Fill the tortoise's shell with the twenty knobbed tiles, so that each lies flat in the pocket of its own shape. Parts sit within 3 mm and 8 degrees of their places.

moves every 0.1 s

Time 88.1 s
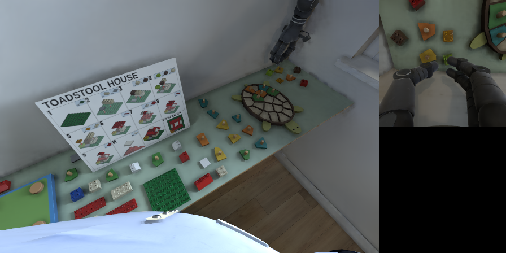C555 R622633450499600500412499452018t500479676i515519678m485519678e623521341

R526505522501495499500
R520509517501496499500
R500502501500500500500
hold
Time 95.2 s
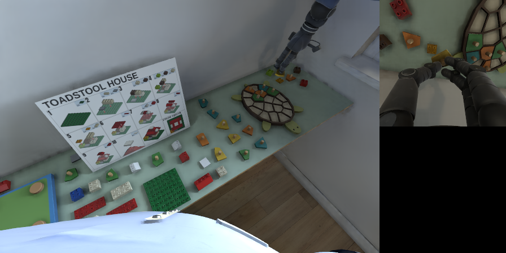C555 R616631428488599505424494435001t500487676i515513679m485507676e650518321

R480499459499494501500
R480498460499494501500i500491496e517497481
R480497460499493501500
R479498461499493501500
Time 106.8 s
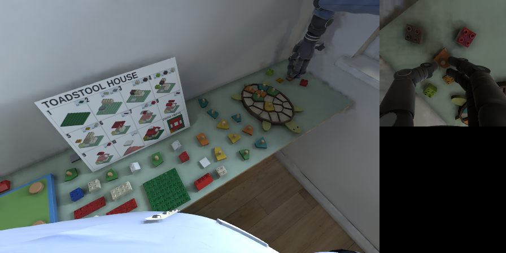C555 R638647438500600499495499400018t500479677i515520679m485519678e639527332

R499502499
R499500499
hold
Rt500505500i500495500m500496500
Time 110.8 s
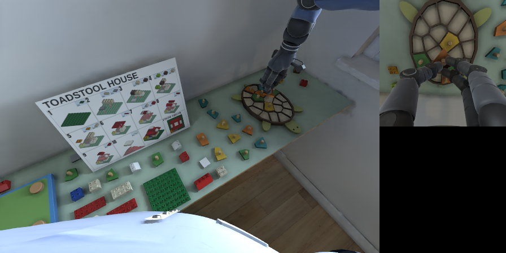C555 R590631392501600500412501453000t500489676i515514679m485506676e655513313

R478514480499511501500
R486517488499506501500
R493515494500502500500e499509504
R497511498500501500500
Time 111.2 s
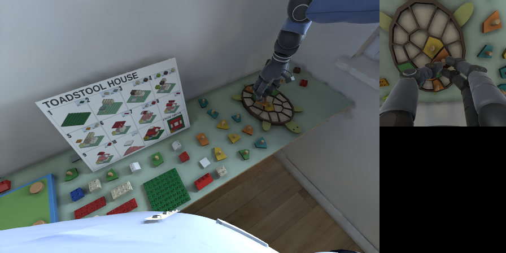C555 R584638387500600499407500463000t500489676i515514679m485506676e656517315

R498507499
R499504500
R499502500
R499501499
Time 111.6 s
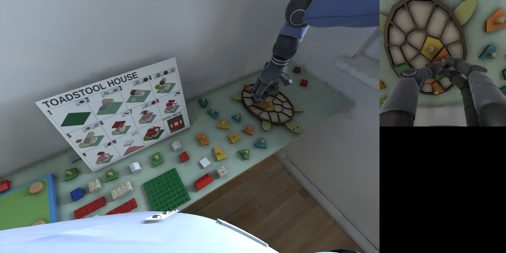C555 R584641387500600499407500464000t500489676i515514679m485506676e655519316

hold
hold
hold
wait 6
R499499500500500501500
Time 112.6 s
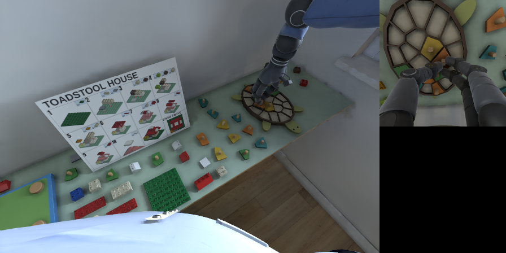C555 R584641387500600499407499463000t500489676i515514679m485506676e656519316

R499499501500501502500
R499500500500501502500
hold
R499500499500500501500
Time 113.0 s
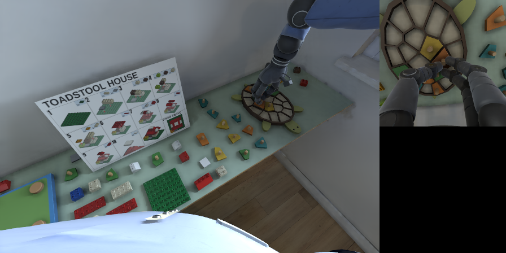C555 R584642387497600499407497464000t500489676i515514679m485506676e657520315

R499500499
R499501499
hold
R499500500
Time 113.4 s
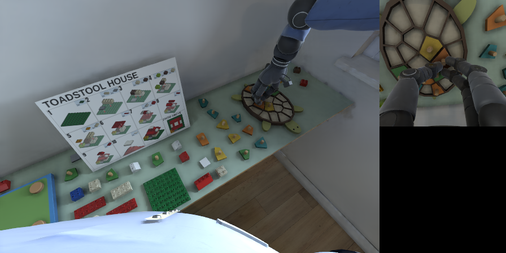C555 R584642387497600499407497464000t500489676i515514679m485506676e657521314

R499500500t500506498
R499500499
R498500499
R498500499
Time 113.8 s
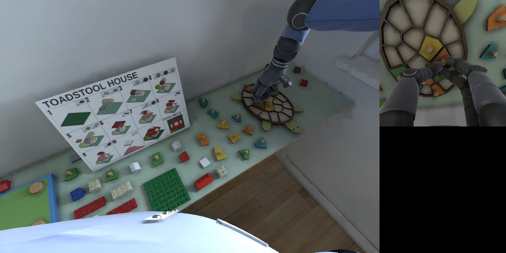C555 R583643387497600499407497464000t500489677i515514679m485506676e657521315

R499500499
R499500499
R499500499
R499500500
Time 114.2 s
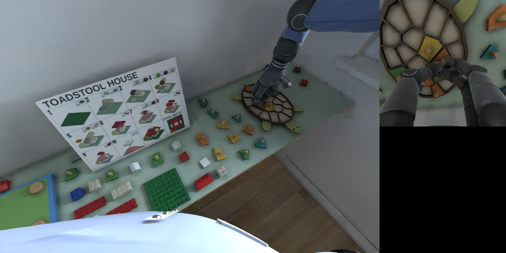C555 R584644387497600499407497464000t500489677i515514679m485506676e657521315

R499501500
hold
R499499499
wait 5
Rt500505498i500490496
Rt500502499i500496499
Rt500499500i500501500m500501500
Rt500498500i500502500m500502500
Rt500497500i500503500m500504500
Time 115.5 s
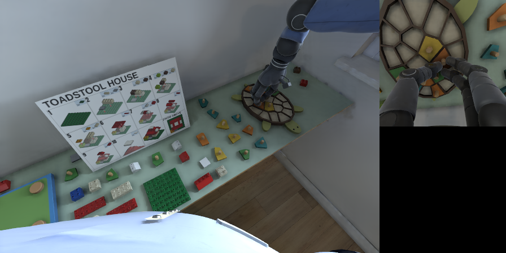C555 R584644387497600499407497464001t500488677i515516679m485507676e657522315

Rt500496500i500504499m500505500
Rt500491500i500507499m500509501
Rt500490500i500503499m500509501
Rt500491501i500501500
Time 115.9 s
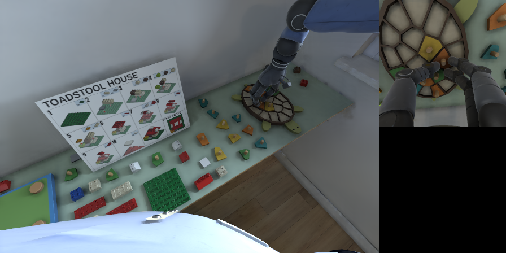C555 R584644387497600499407497464015t500481676i515521678m485515677e657522315

Rt500494501i500498500m500504501
Rt500496501
Rm500502501
hold
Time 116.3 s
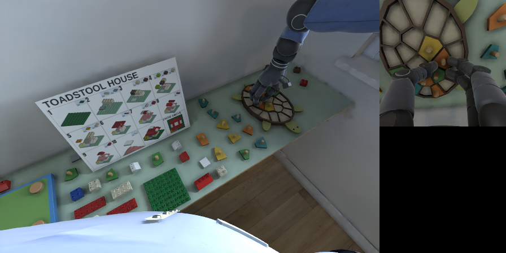C555 R584644387497600499407497464020t500477676i515520678m485519678e657522315

hold
Rt500499501
R499497499
R499492499t500500501
R498486499t500501500
R497480498t500503499
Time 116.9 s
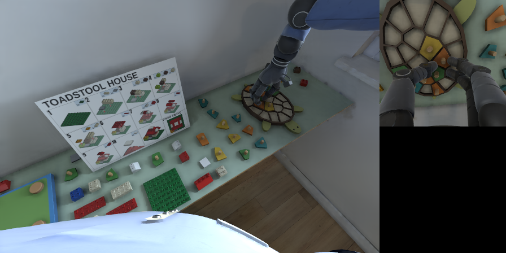C555 R583641387497600499407497464020t500476677i515520678m485519678e657520314

R492477495
R482477489499499499500e494486501
R471481483t500501500e486475505
R464489478500499499500e484477507
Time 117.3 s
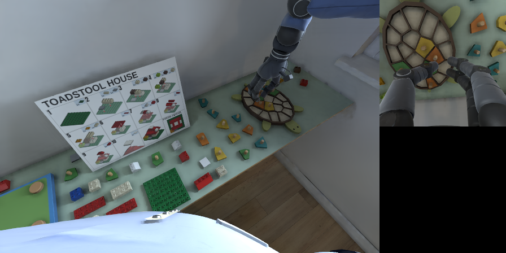C555 R577633383497600499407497464018t500479676i515520678m485519678e654513314

R462496475500498500500
R462500474e488498511
R462500474499498500500
R460499474
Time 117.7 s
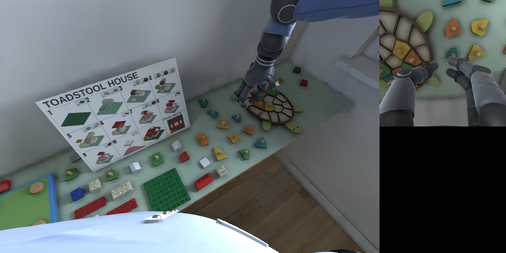C555 R561632372498600499408498461018t500479677i515520678m485519678e648509319

R460500474500498500500
R460499474500498500500e481499515
R461499474500498500500
R461499475500498500500
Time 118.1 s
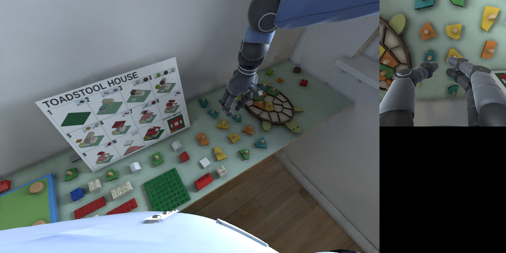C555 R544632361499600500409499459018t500479677i515520678m485519678e639507326

R462500475
R461500474499499500500e473499518
R461499475499498500500
R461499474500498500500
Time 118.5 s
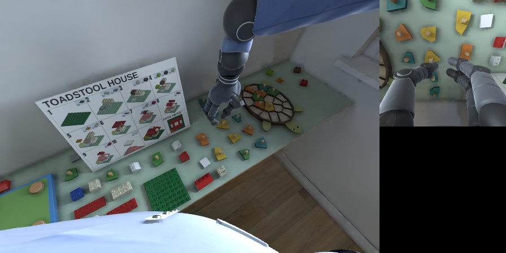C555 R528632351499600499410499457018t500479677i515520678m485519678e626506335

R464502476500498500500
R469506479
R476510484e478506513
R485511490
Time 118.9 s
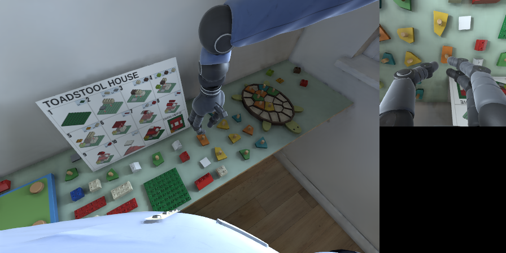C555 R515635342500600499411500455018t500479677i515520678m485519678e614507342

R492511495
R497510497500499500500
R499507498
R499504499
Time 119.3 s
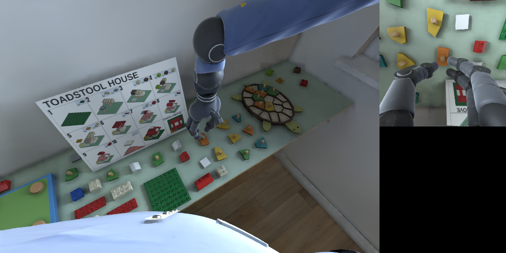C555 R514640341500600499411500454018t500479677i515520678m485519678e611511344

R499502500
hold
hold
R499503499
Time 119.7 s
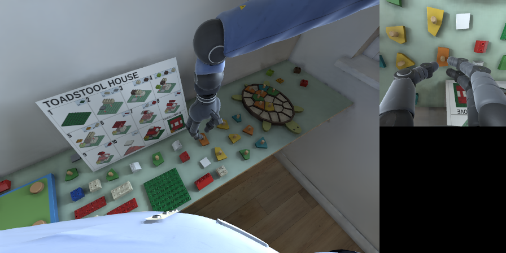C555 R514641341500600499411500454018t500479677i515520678m485519678e612511344

R499507499
R499509499
R499510499
R499510499
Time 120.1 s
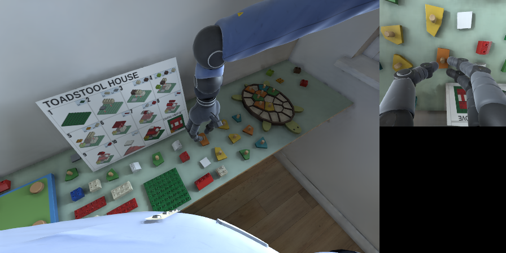C555 R514645341500600499411500454018t500479677i515520678m485519678e611515346

R500508500
R500506500
R499504499
hold
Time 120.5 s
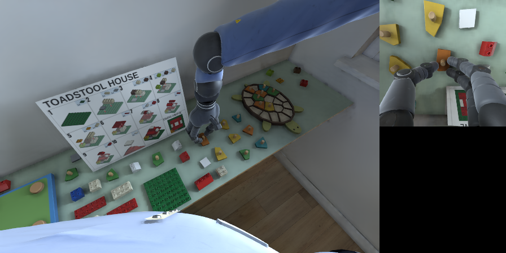C555 R514648341500600499411500454018t500479677i515520678m485519678e611517346

hold
R499499500t500504500i500496500m500496500
Rt500505500i500495500m500495500
Rt500505500i500495500m500495500
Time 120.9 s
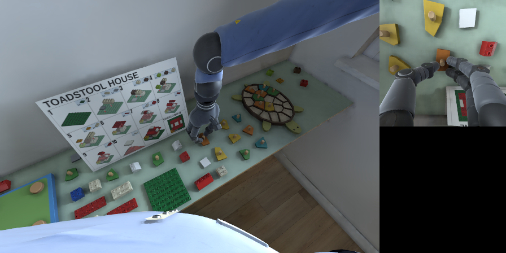C555 R514648341500600499411500454013t500482677i515517678m485517678e611517347

Rt500501500i500499500m500499500
Rt500503499i500498499m500497499
Rt500506497i500496498m500495498
Rt500508496i500494497m500493497
hold
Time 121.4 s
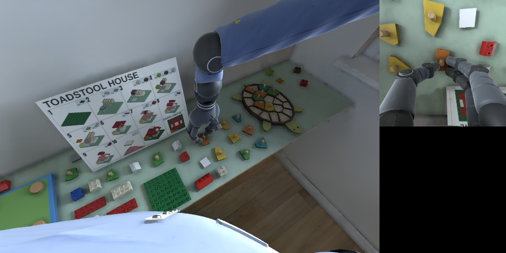C555 R514648341500600499411500454012t500482677i515517678m485517679e611517347

Ri500494498
hold
hold
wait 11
R500498500
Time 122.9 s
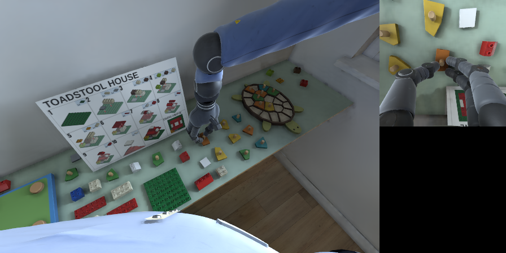C555 R514648341500600499411500454012t500482676i515517678m485517678e611517347

hold
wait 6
Rt500507498i500495498m500494498
Rt500503499i500498499m500498499
Rt500499500i500502500m500502500
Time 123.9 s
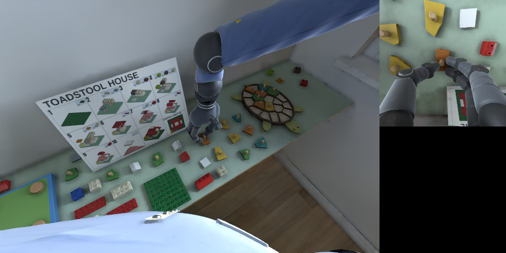C555 R514648341500600499411500454012t500482677i515517678m485517678e611517346

Rt500497500i500503500m500503500
Ri500503500m500503500
hold
hold
R500499500
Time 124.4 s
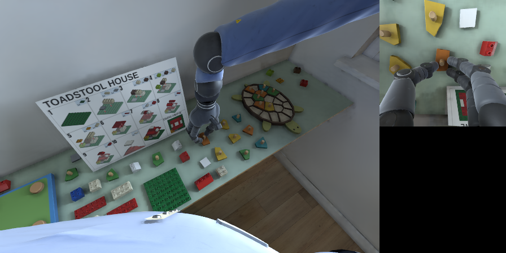C555 R514648341500600499411500454018t500479677i515520678m485520678e611517346

Rt500505500i500495500m500494500
R500499500
Rt500505500i500495500m500494500
Rt500501500i500495500m500499500
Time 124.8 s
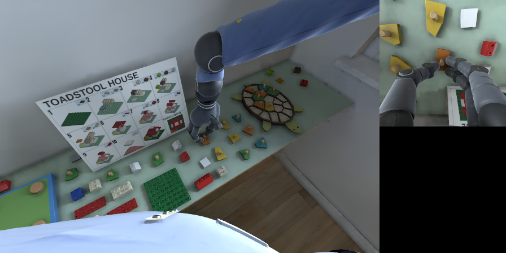C555 R514648342500600499411500454011t500482677i515515678m485517679e612517346

Ri500495500
Ri500495500
Ri500495500
Rt500504498i500498499m500495498
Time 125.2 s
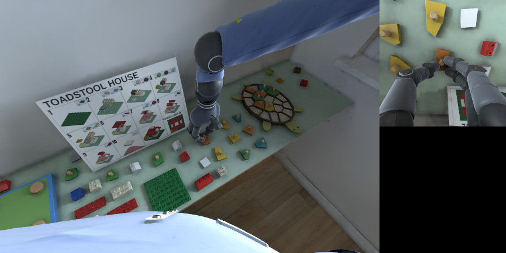C555 R514648342500600499411500454010t500481677i515511679m485516679e612517346

Rt500508497i500497498m500493498
Rt500510496i500495497m500492497
hold
hold
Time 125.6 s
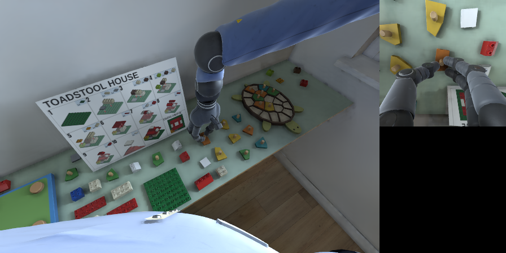C555 R514648342500600500411500454009t500482677i515510678m485516679e612517346

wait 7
R499498499
R499497500
R499495500
R499494499t500506498i500494498
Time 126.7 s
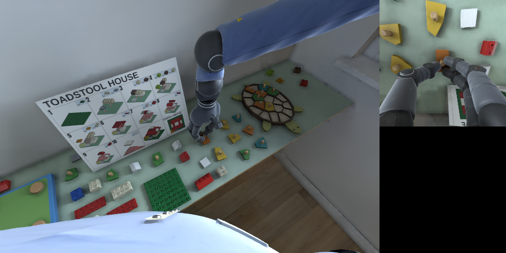C555 R514647342500600499411500454002t500485676i515511678m485509676e612516346

R499494499i500493497
R499494499
hold
Rt500503499i500495498m500501501
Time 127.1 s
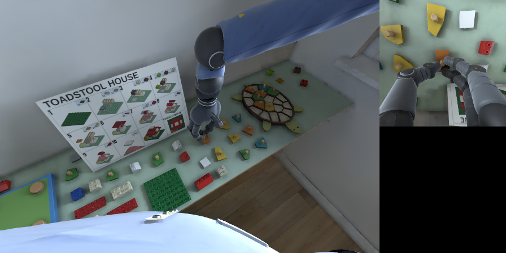C555 R514645342500600500411500454002t500485676i515511678m485508676e612515345

Rt500501500i500496499m500502501
hold
R499498499t500502499
R499494499
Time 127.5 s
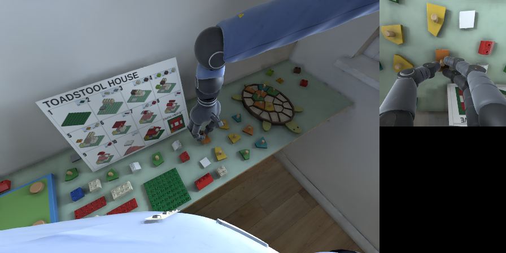C555 R514645342500600499411500454004t500484677i515511678m485510677e612515345

R499489500
R500482500e504486494
R502478501500501500500
R510475503500503500500
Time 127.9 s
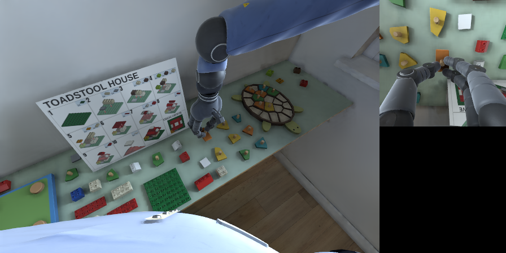C555 R515639342500600500411500455004t500484676i515511678m485510677e614510343

R521476507500505500500
R532484511500507500500
R539494513500508500500e538499477
R541499514499508499500
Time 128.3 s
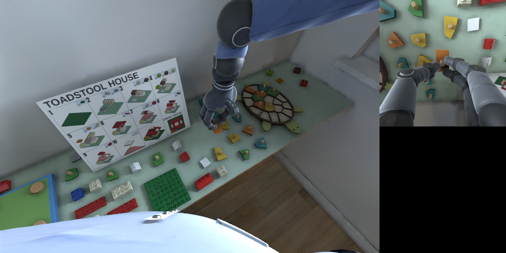C555 R528632346499600500407499464004t500484676i515511678m485510677e627506334

R541499513499509499500
R540498513500509499500
R541498513501509499500e534503475
R540499513501510499500i500495498
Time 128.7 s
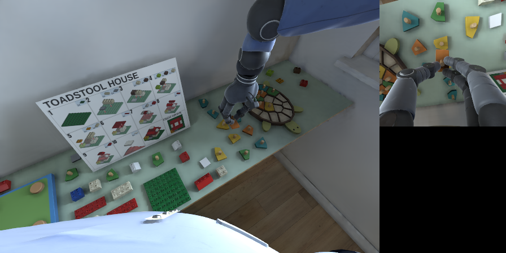C555 R546632352500600499403499476004t500484676i515511678m485510677e642508324

R540499513500510499500i500496498
R541499514500510499500e529505475
R541499514500510499500
R540498514500509499500
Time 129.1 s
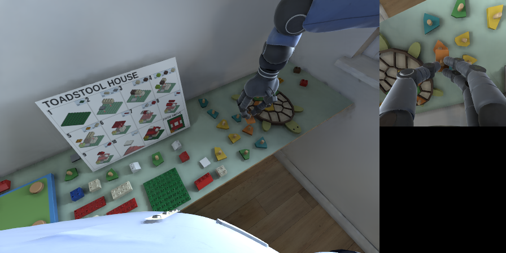C555 R564632358500600499400500491004t500484676i515511678m485510677e654509314

R541498514501509499500e524505476
R540498513501509500500
R540498513500509500500
R540500512500508499500e517505481
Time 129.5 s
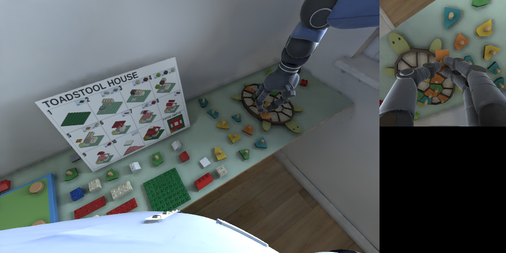C555 R582631364499600499400499504004t500484676i515511678m485510677e663512303

R538502512500507499500
R529508510501506499500t500503499i500495498
R521515506501505499500
R511517502
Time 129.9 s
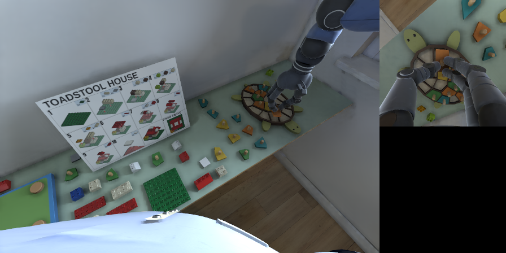C555 R595636369499600499401499513004t500484676i515511678m485510677e668515298

R504514501
R500510500t500502499
R499506499
R499504499
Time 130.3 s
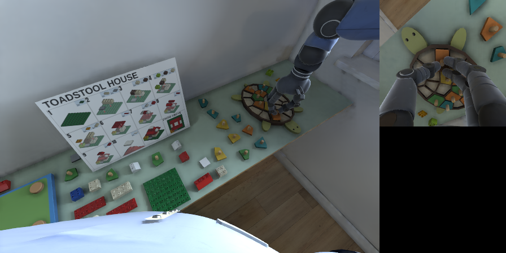C555 R596641369500600499401500514004t500484676i515511678m485510677e669519299

R499502499
hold
R499499500
hold
hold
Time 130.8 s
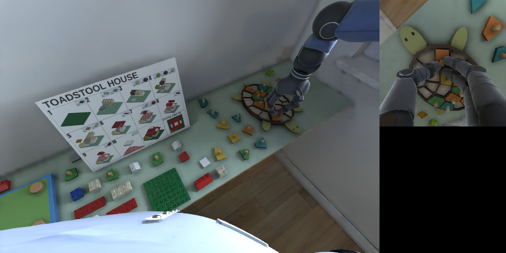C555 R596642369500600500401500514004t500484676i515511678m485510677e669519299

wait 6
R498499498500499500500e499498501
R498499498500497500500
R498498498500496500500
R498499498500497500500
